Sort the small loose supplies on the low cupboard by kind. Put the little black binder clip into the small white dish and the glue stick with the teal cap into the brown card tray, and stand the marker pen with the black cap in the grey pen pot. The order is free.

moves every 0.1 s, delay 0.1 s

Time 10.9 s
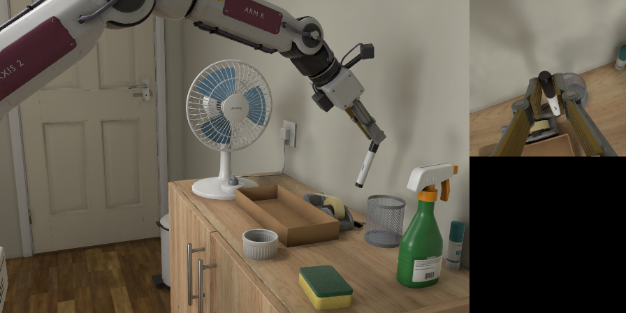C513 R579537481568569527527511404019

R534497500491501493500
R523509500493502496500
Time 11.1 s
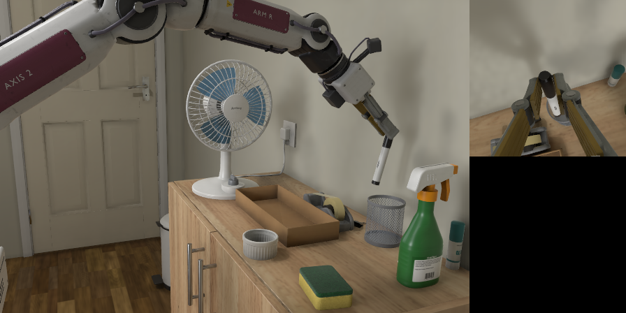C513 R585536481571567523528504404019

R512512500
hold
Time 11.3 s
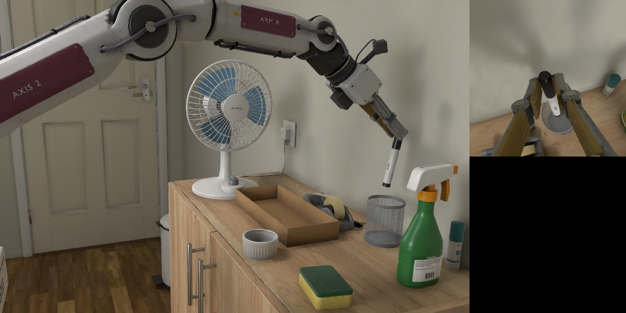C513 R588538481572567520526500404019

hold
hold
